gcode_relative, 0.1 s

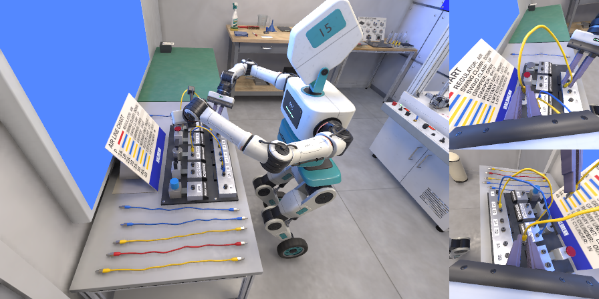R 501 -71 154, 34 56 -76, 92 -37 14, 13. L 639 23 245, 24 -69 -68, -96 -29 -4, 11. Base. Camera 587 862 816, -13 -75 -65, -99 12 6

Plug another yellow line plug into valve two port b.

T1 G91 G1 X-10.8 Y19.6 Z2.5 A1.7 B1.3 C-1.9 S8.1
T2 G91 G1 X-7.7 Y18.1 Z-18.6 A0.5 B1.1 C-3.8 S0.0
